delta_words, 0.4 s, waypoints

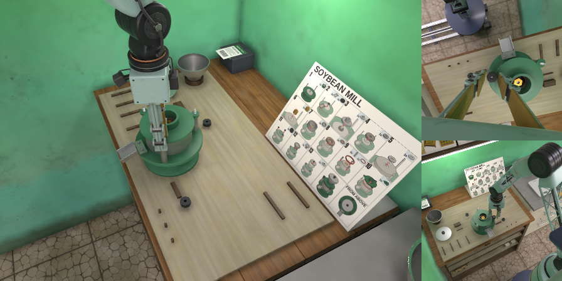R -136 644 638, 0 100 0, -6 0 100, 41. Base. Camera 835, 0 72 70, 100 0 0

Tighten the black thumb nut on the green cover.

R right 0 ccw 4 close 25 B500500500
